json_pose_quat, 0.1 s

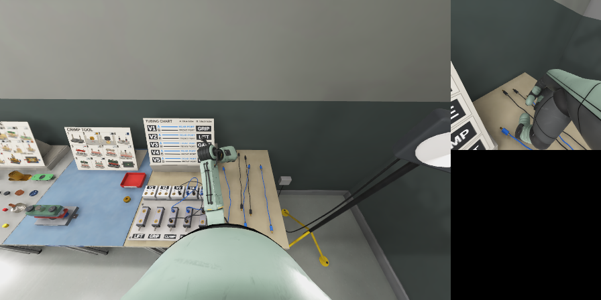R 675 2 188, 35 14 -92, 37 -93 0, 10, tips 22 36 129, 23 77 130, 8 53 89, -13 48 80. Base. Head 0 49. Camera 100 0 903, 66 0 -75, 0 -100 0
{"arm": {"position": [0.675, 0.002, 0.188], "rotation": [0.036, -0.963, -0.186, -0.190], "gripper": 0.010, "thumb": [0.022, 0.036, 0.129], "index": [0.023, 0.077, 0.130], "middle": [0.008, 0.053, 0.089], "ring": [-0.013, 0.048, 0.080]}, "base": [0.000, 0.000, 0.000], "head": [0.001, 0.851]}

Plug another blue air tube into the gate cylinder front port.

{"arm": {"position": [0.679, 0.002, 0.185], "rotation": [0.036, -0.964, -0.186, -0.188], "ring": [-0.013, 0.048, 0.079]}, "base": [-0.002, 0.000, -0.002]}
